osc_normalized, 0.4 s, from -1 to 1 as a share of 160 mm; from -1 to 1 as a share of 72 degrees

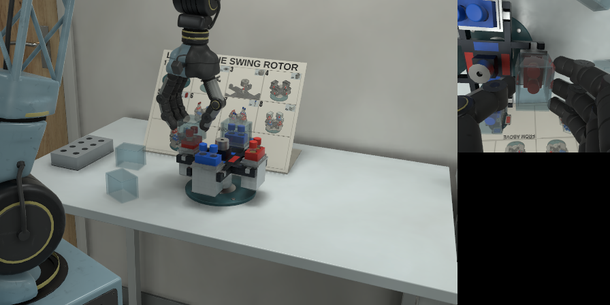R 576 142 165, -2 2 -100, -32 95 3, 41, tips 0 -33 175, 30 32 178, 0 32 178, -30 31 178. Base. Camera -213 -663 514, 70 61 -36, 67 -74 3

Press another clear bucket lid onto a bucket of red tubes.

[-0.001, 0.002, -0.040, 0.000, 0.001, 0.007, 0.66, 0.000, 0.000, 0.000, 0.000, 0.000, 0.000, 0.000, 0.000, 0.000, 0.000, 0.000, 0.000, 0.000, 0.000, 0.000]
